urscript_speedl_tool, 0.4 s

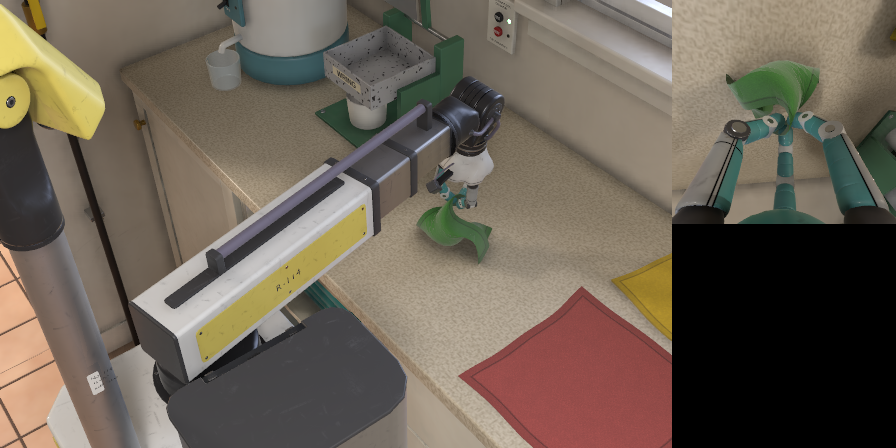R 157 1115 1272, -6 98 19, -28 -20 94, 5, tips 0 -8 146, 9 8 148, -9 8 147. Camera 2114, -4 67 74, 100 6 0

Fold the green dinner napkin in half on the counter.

speedl(in_tool([0.083, 0.035, -0.069, -0.80, 0.10, -0.24]), a=5)
rq_move(255)
set_thumb([0.000, 0.000, 0.000])
set_index([0.000, 0.000, 0.000])
set_middle([0.000, 0.000, 0.000])
